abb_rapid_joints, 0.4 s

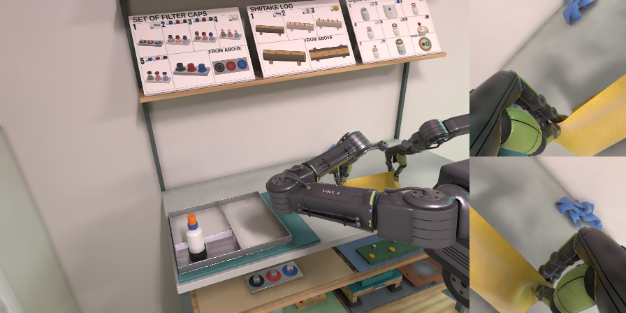R joints 103 43 -101 123 -123 72 -101, 471 -113 136, 5 -1 -100, 99 15 4, 0, tips 13 32 123, 23 44 124, 6 45 124, -10 43 56, -22 42 51. L joints 81 40 -76 118 51 -86 66, 491 100 141, 5 0 -100, -99 15 -5, 0, tips 16 -37 124, 24 -48 125, 6 -42 123, -10 -43 56, -22 -42 51. Torso joints 404. Base. Camera -330 694 699, 88 -23 -41, -28 -95 -9
T_ROB_R: MoveAbsJ [102.7,43.3,-101.5,122.8,-123.0,72.2,-101.5], vmax, fine, tool0;
T_ROB_R: g_MoveTo 0.0;
T_ROB_R: Set_thumb [13.0,31.6,123.1];
T_ROB_R: Set_index [22.6,44.4,123.7];
T_ROB_R: Set_middle [6.1,45.1,124.5];
T_ROB_R: Set_ring [-10.1,43.2,55.9];
T_ROB_R: Set_little [-21.7,41.9,50.8];
T_ROB_L: MoveAbsJ [81.1,39.5,-75.7,118.0,50.7,-85.6,66.5], vmax, fine, tool0;
T_ROB_L: g_MoveTo 0.0;
T_ROB_L: Set_thumb [15.9,-36.9,123.6];
T_ROB_L: Set_index [23.9,-47.7,124.9];
T_ROB_L: Set_middle [5.7,-42.0,122.6];
T_ROB_L: Set_ring [-10.2,-42.6,55.7];
T_ROB_L: Set_little [-21.8,-41.6,51.0];
Set_torso [404.2];
Set_base [0.0,0.0,0.0];

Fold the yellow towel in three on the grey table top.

T_ROB_R: MoveAbsJ [107.7,45.0,-97.9,125.1,-123.5,73.0,-104.6], vmax, fine, tool0;
T_ROB_R: Set_thumb [18.4,61.5,111.1];
T_ROB_R: Set_index [17.8,31.1,116.5];
T_ROB_R: Set_middle [3.9,31.4,115.8];
T_ROB_R: Set_ring [-10.3,43.5,55.7];
T_ROB_R: Set_little [-21.3,41.9,50.8];
T_ROB_L: MoveAbsJ [85.4,39.3,-72.9,123.2,47.7,-91.8,71.0], vmax, fine, tool0;
T_ROB_L: Set_thumb [18.9,-69.1,107.4];
T_ROB_L: Set_index [17.8,-31.0,116.7];
T_ROB_L: Set_middle [3.6,-31.3,114.7];
T_ROB_L: Set_ring [-10.2,-42.6,55.8];
T_ROB_L: Set_little [-21.3,-41.4,51.5];
Set_base [-0.2,-0.1,0.0];
